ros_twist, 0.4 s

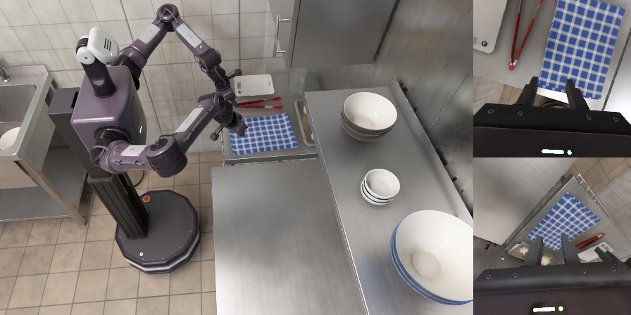R 525 -27 1129, 28 30 -91, -74 68 0, 31. L 525 236 1048, 36 8 -93, 22 -97 0, 47. Camera 463 -913 2172, 3 59 -81, 100 -8 -2

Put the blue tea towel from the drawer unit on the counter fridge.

right_twist: {linear: {x: -0.001, y: -0.001, z: -0.105}, angular: {x: 0.00, y: 0.00, z: 0.00}}
right_gripper: {position: 0.031}
left_twist: {linear: {x: 0.001, y: 0.000, z: -0.104}, angular: {x: 0.00, y: 0.00, z: 0.00}}
left_gripper: {position: 0.047}
